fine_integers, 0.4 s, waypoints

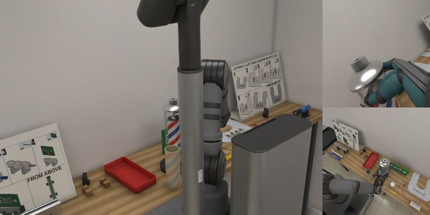R 452 -200 252, 70 67 -26, 69 -73 -1, 69, tips 11 0 105, 17 82 106, 3 82 105. Base. Camera -574 607 831, 75 -54 -39, -60 -80 -6
45190,-20020,25204,-20302,-8001,-15534,6912,1145,-3,10470,1716,8186,10598,280,8153,10536,0,0,0

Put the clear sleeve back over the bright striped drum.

45109,-20076,23905,-20308,-7993,-15546,5420,1569,4501,9590,1681,5313,10605,402,6449,10433,2,-2,0
